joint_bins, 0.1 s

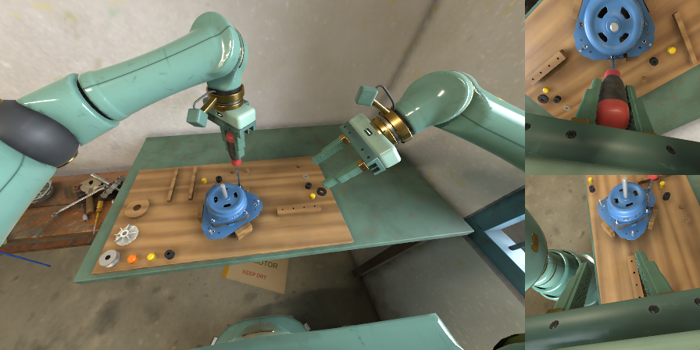R joints 73 67 -55 124 -87 81 -62, 401 -167 247, -1 71 -71, 100 1 -1, 58. L joints 100 12 -77 85 135 -129 -110, 504 23 236, 1 0 -100, 74 67 1, 29. Torso joints 292. Base. Camera 162 -9 525, 65 -7 -75, -11 -99 0

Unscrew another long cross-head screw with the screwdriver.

128 128 128 128 128 128 128 135 135 128 118 127 130 138 164 0 128 128 128 128
